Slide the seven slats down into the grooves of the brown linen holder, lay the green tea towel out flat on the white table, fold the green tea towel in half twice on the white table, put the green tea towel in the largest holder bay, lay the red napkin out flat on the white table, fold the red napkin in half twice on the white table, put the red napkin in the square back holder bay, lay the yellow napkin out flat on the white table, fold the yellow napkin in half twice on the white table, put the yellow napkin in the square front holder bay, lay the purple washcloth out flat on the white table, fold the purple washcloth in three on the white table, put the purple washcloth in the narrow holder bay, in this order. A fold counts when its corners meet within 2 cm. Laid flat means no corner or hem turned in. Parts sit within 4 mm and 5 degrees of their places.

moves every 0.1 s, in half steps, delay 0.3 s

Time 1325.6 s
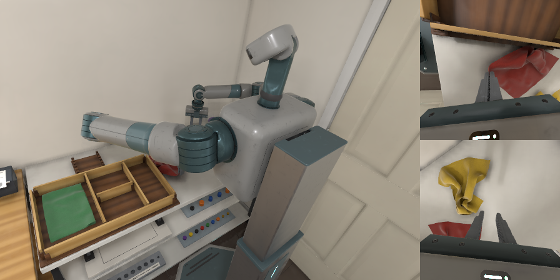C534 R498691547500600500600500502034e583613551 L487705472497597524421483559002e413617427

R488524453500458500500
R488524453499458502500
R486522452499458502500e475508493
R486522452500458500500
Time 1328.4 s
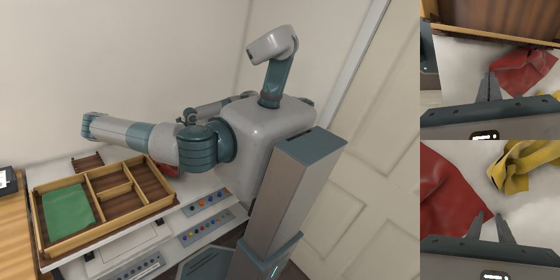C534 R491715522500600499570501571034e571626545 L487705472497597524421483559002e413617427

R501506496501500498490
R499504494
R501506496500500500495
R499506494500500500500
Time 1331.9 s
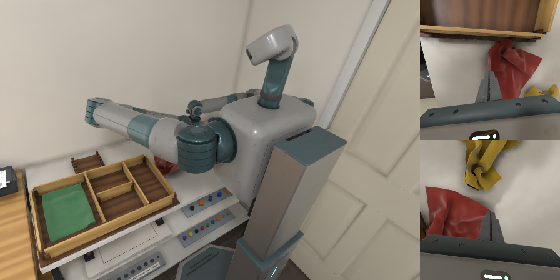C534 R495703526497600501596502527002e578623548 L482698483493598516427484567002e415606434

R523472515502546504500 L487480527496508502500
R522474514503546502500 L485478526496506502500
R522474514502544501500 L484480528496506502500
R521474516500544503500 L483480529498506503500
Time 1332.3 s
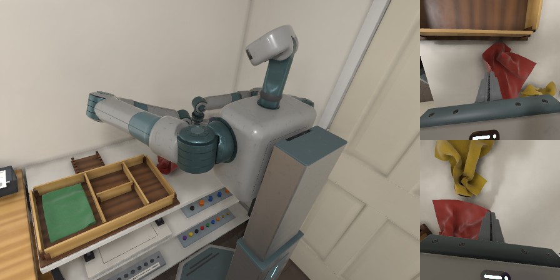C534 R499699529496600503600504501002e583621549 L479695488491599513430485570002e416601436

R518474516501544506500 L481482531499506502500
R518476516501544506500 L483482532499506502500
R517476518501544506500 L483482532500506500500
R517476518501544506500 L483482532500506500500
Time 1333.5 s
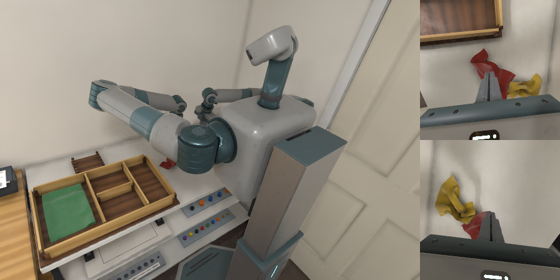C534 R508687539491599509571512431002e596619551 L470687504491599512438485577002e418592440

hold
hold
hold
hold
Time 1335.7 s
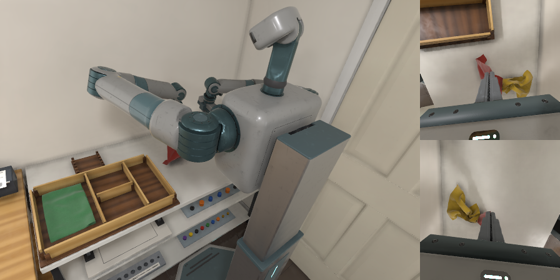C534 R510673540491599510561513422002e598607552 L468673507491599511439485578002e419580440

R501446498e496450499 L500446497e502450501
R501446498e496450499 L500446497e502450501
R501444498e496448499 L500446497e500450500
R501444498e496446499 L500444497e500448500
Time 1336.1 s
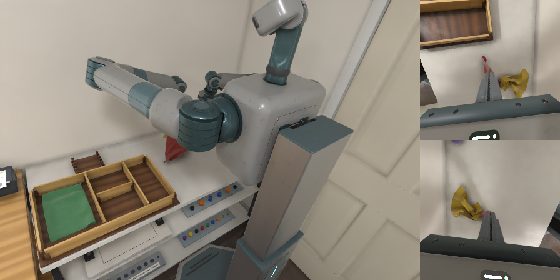C534 R509664540491599510561513422002e598599552 L468664507491599511439485578002e419572440

R500442497e496446499 L500444497e500448500
R501446496e496446499 L500444497e502448501
R501454496e496450499 L500454497e502454501
R502466497e496462499 L500466497e503466502
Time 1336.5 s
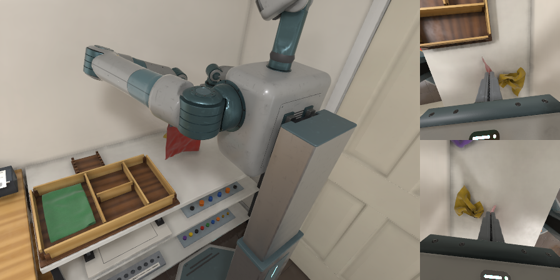C534 R509655540491599510561513422002e598590552 L468655507491599511439485578002e419563440

Le500482503
hold
hold
R498496499
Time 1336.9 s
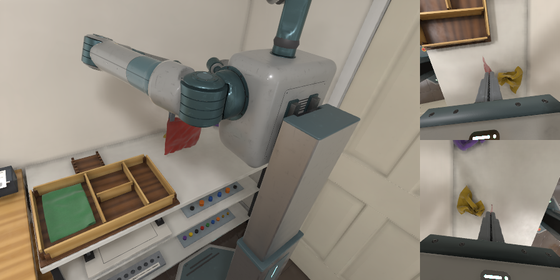C534 R510648540491599510561513422002e598581551 L468648507491599511439485578002e419555440

hold
R500496497
hold
hold
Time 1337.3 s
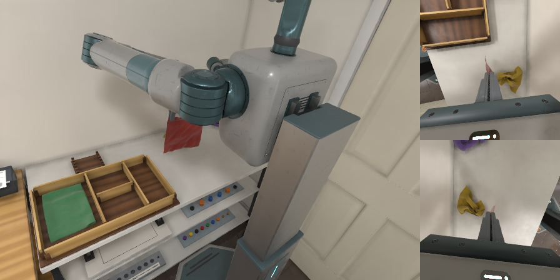C534 R510648540491599510561513422002e599580551 L468648507491599511439486578002e419554440

hold
hold
hold
hold
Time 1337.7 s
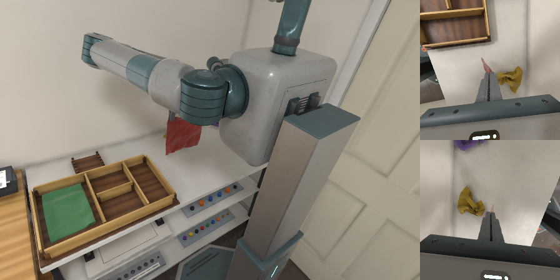C534 R510647540491599510561513422002e598580551 L468648507491599511439485578002e419554440

hold
hold
hold
hold
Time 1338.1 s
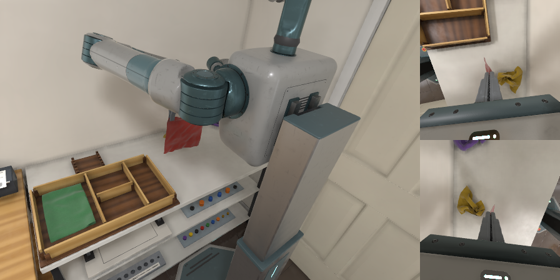C534 R510647540491599510561513422002e598580551 L468648507491599511439485578002e419554440

hold
hold
hold
hold
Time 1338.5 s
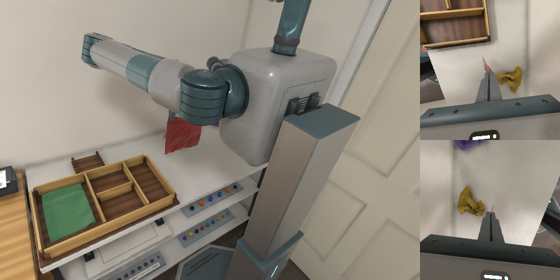C534 R510647540491599510561513422002e598580551 L468648507491599511439485578002e419554440

R497498500 L497500500
R494500508503502500500 L492502507
R488504516 L485504516
R486508522 L479506521500502500500
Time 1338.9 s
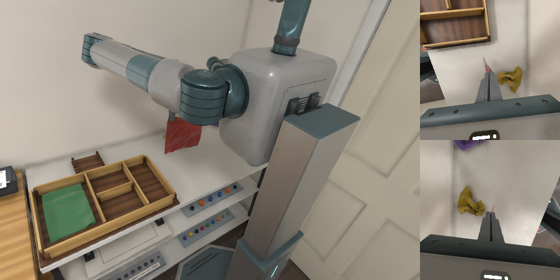C534 R510647540491599510561513422002e598580551 L468648507491599511439485578002e419554440

R488512519 L481510518
R494514511504500501500 L488514509503502500500
R504518495 L499520494504500501500
R513520483505502504500 L510522480505500504500
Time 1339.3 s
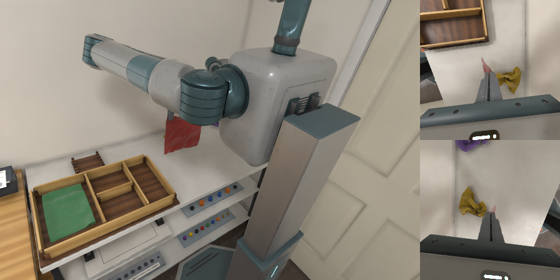C534 R508648543491599511560514421002e597580551 L466648510491599511440486578002e419555441

R522522471505502504500 L519524469505500504500
R525524467506500505500 L521522466506500505500
R528524463506500505500 L524522465506500505500
R528524461506500505500 L526524462506500505500
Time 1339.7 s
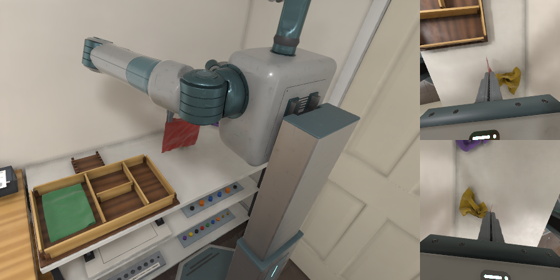C534 R508652543490599513560516421002e597582551 L466652510490599513440484578002e419557440

R528524461505500504500 L526524459505500504500e503516502
R528522461506500502500 L527526458506500505500
R528524461508500503500 L528526461506500505500
R529528459508500503500 L529528459506500505500
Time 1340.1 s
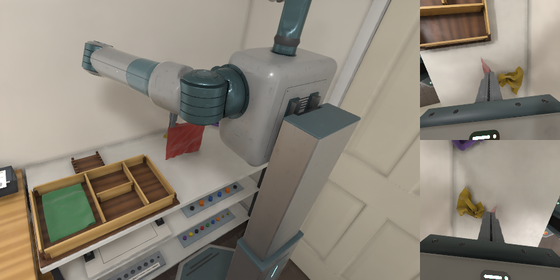C534 R513656537487598516559521422002e602586550 L470657504488598517441479578002e419560440

R529534459508500506500 L529534459506500505500
R529540459508500506500 L530538457508500506500
R529542459508500506500 L528544456508500506500
R530544457508500506500 L529544459510500507500
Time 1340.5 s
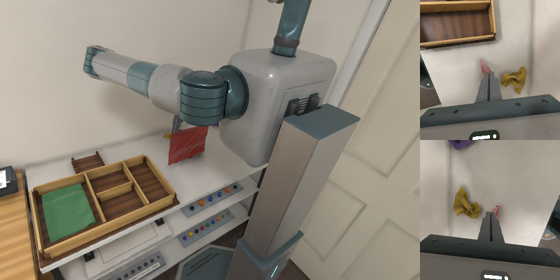C534 R517661531485597520559525423002e605590549 L474661498485597520441475577002e419563440

R530544457508500506500 L529544459510500507500
R529544459510500507500e519534479 L530544457508500506500
R529544459511500506500 L530544457508500506500
R529544459511500506500 L530546457508500506500
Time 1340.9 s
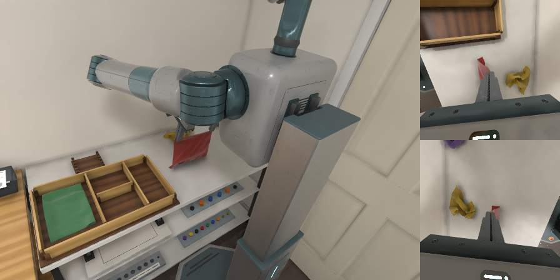C534 R522668524481595524558531424002e609596546 L479669491481595525442469576002e421571441

R530544457510500507500 L530546457510500507500
R530544457508500506500 L529544459510500507500e528556506
R529544459508500506500 L529544459510500507500
R529544459508500506500 L529544459510500507500
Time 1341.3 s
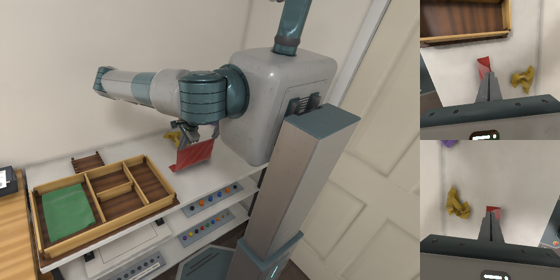C534 R527676518478593530557537426002e613602542 L485677485478593529444463574002e424580441

R528544461510500507500 L527544458508500506500
R525542461511500506500 L526542459508500506500
R524540463509500504500 L525540464508500506500
R523538467508500503500 L523538467508500506500
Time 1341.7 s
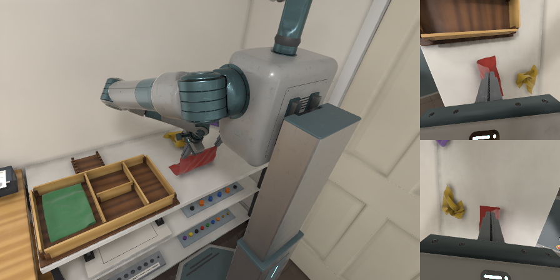C534 R531683512475591533555542428002e617609538 L489683479475591534445458572002e429590442

R523536470506500505500 L519536469506500505500e528544499
R522536471506500505500 L520536470506500505500e527542498
R522536471506500505500 L520536470506500505500e528542496
R522536471506500505500 L520536470506500505500
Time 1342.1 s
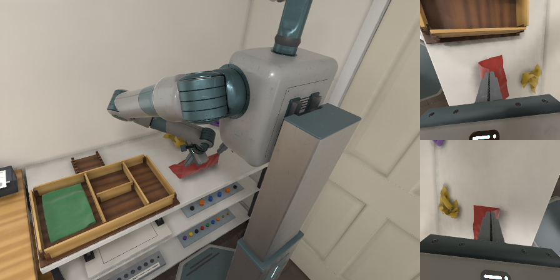C534 R536691506472588538554548430002e619616532 L494691473471588538447452570002e434600441

R522534471508500506500 L520534470506500505500
R520534470506500505500e508524476 L520534470506500505500e525556474
R519534472506500505500e505522476 L519534472506500505500e522562461
R517534475506500505500 L518534473506498505500e520558460
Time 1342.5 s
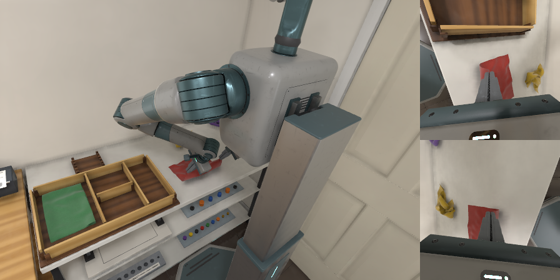C534 R540697501469586541552552432002e622621528 L497698468469586541448448568002e439608441

R517532475505500504500 L514530475505500504500e518550466
R514528478505500504500 L513528477505500504500e514544468
R512524481 L512524481e511540468
R509522484504500501500 L511522483503500502500e511536466
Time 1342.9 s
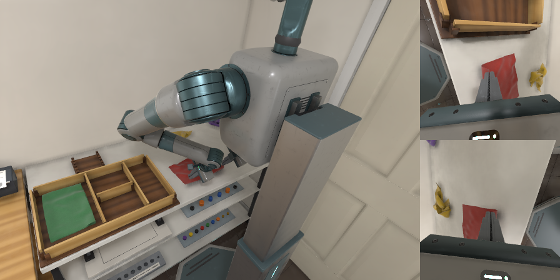C534 R543703497466583544550556434002e624625524 L500704464466583544449444566002e443618436

R508522486504500501500 L509522484503500502500e510532467
R508520486 L508520486503500502500e510530467
R507516490 L507516488e506528469
R505510494502500501500 L503510492503500502500e502522471
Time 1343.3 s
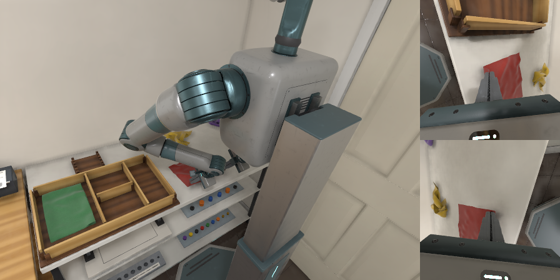C534 R545708495465582546550558435002e625628520 L502708461465582546450443565002e445625431

R502506494 L502506494e500514480
hold
hold
hold
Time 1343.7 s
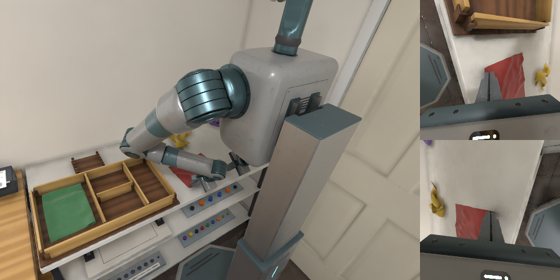C534 R546710493465581547549559436002e626629519 L504711460464581546451441564002e447630425

R502496497502500501500 L501496496e496504492
R504494495 L502494494e496510482
R508492493503500502500 L504492491503500500500e498516476
R509490492503500502500 L507490488504498501500e501518473
R510490490505500504500 L508490483e505522471
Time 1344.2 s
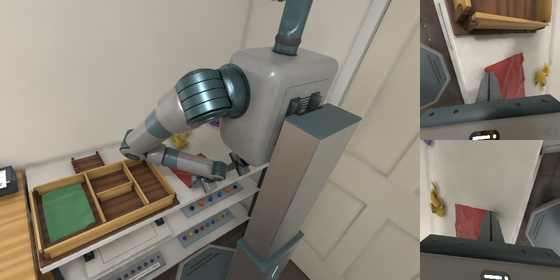C534 R546711493464581547549559436002e626630518 L504711460464581547451441564002e447631424

R510490490 L508490483505498504500e507522470
R510496487505500504500 L508496483505500504500e510524470
R508500489 L511500483505500504500e511524468
R510504487503500502500 L511504483e513524467
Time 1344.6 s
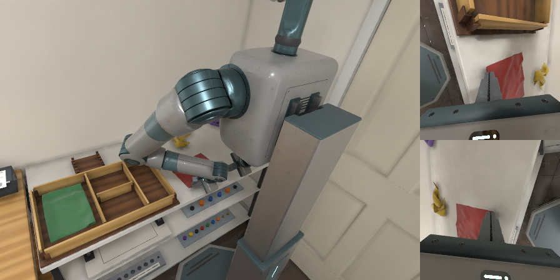C534 R547709492463579548548561437002e627630517 L505710458464580548451440563002e448634419

R510506487503500502500 L512506481503500502500e513524467
R510506487 L512506481503500502500e513522467
R508506489503500502500 L511506483503500502500e513522467
R506504492 L509506484e510518467
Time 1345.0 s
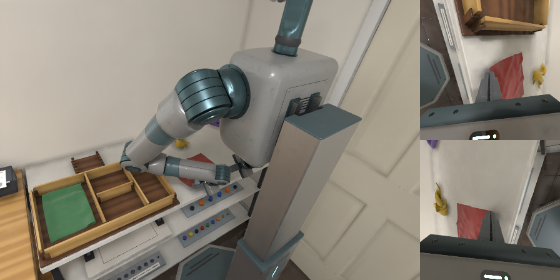C534 R549709490462578550547563438002e628631516 L506709456462578549452438562002e450638414

R506504492 L506504489e507516470
R502502494 L503502492502500501500
hold
hold
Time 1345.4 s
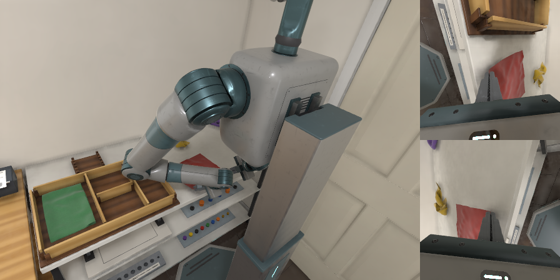C534 R550711489461577551546564439002e629632514 L508711453461577551453436561002e452642409

hold
hold
L500498497e499502492
R500496500 Le499504484
hold
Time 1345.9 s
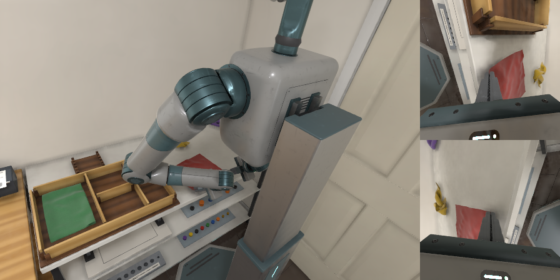C534 R551711488460576551546564439002e629632514 L509711453461577551453436560002e453643406

hold
hold
L498498499
hold
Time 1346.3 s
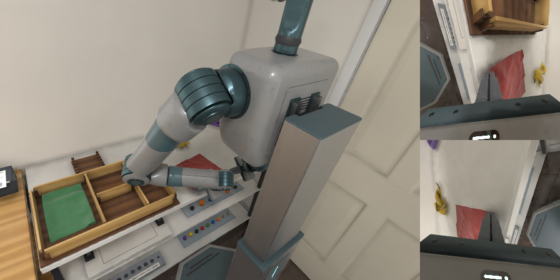C534 R551711488460576551546564439002e630632514 L509711452461577551453436561002e453644404

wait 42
R500498497500500500514 L500498497500500500506
R498498499500500500507 L498496499
R497496500500500500510 L497496500500500500508
R498494503 L498494503
R498492503501500498503 L498494503501500498504
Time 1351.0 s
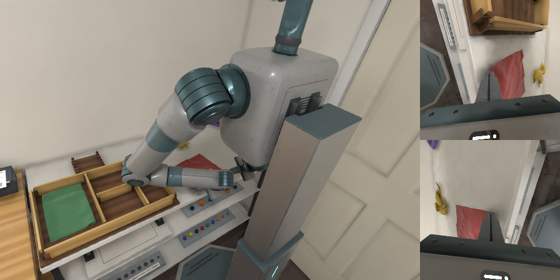C534 R551711488460576551546564439002e630632514 L509711453461577551453436560004e453644404

R500492500 L500492500
R502490494 L502490494
R507488488 L507488488e504508491
R512486481 L512486481e509512479
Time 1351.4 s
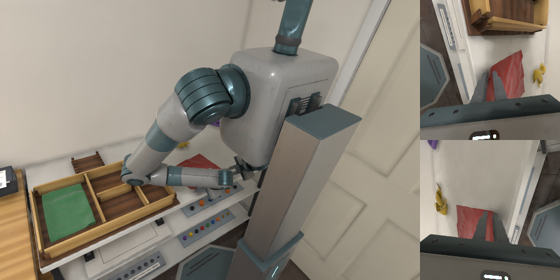C534 R550710489460577551547564439015e629632514 L508710453461577551453436561016e452643404

R515482477 L515484477e513516473
R517480475502502501504 L517480475e514518468
R517476475 L517476475e518520461
R515472477 L515472477500500500505e516520457
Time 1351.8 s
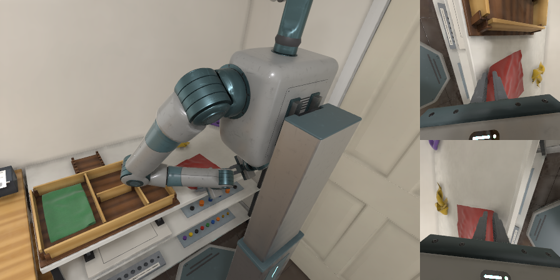C534 R551709488461577551547564439015e630632514 L509709452461577551453436560016e452644403

R511464483497502500500 L506464482498498499500e508512466
R505458494493506500500 L494460491496494495500e495502481
R495454514485512496500 L474456505494488488500e473486492
R483454532478516496507 L457456517492482481505e454476495
